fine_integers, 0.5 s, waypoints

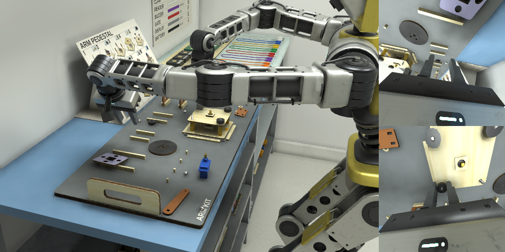R 476 -27 78, 0 0 -100, -11 99 0, 23. L 613 213 107, 2 -53 -85, 100 4 0, 37. Base. Camera 97 1110 588, 31 -84 -44, -94 -35 1
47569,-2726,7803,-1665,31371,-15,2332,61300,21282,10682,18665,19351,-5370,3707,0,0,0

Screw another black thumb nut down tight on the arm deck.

47551,-2797,7877,16396,26803,3,1428,61291,21306,10670,18665,19348,-5368,3607,-22,3,0
